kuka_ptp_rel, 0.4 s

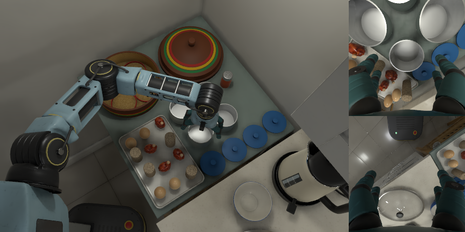R joints 72 11 -65 111 80 -115 3, 348 17 1098, 0 0 -100, 0 100 0, 112, tips 19 -66 131, 19 66 131, -19 66 131, -19 -66 131. L joints 25 67 -24 94 -111 94 2, 450 444 960, 0 0 -100, 98 -18 0, 108, tips 19 62 131, 19 -62 131, -19 -62 131, -19 62 131. Torso joints 780. Base. Camera 382 92 1898, -3 38 -93, 100 8 0

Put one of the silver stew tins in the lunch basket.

R: PTP_REL {A1 0.01, A2 -0.01, A3 0.00, A4 -0.06, A5 0.00, A6 0.01, A7 -0.04}
L: PTP_REL {A1 -0.77, A2 -0.60, A3 -0.58, A4 -0.76, A5 -0.76, A6 -1.44, A7 -0.28}
L: GRIP(107.2)
